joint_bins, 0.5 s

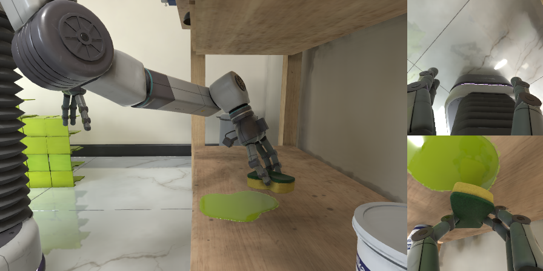R joints 40 12 -12 74 -17 -81 2, 660 -444 77, 9 -49 -86, 98 19 0, 41, tips 0 -36 146, 12 25 147, -12 20 146. L joints 72 40 -82 119 -134 87 -12, 407 78 178, 0 0 -100, 0 -100 0, 126, tips 0 75 145, 12 -74 147, -12 -74 147. Torso joints 5. Camera 139 -709 278, 72 67 -18, 69 -73 0

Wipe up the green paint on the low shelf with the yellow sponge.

101 137 111 160 133 151 91 40 128 135 126 128 124 127 128 123 127 128 128 128 128 128 128 128 255 128 128 128 128 128 128 128 128 128 128
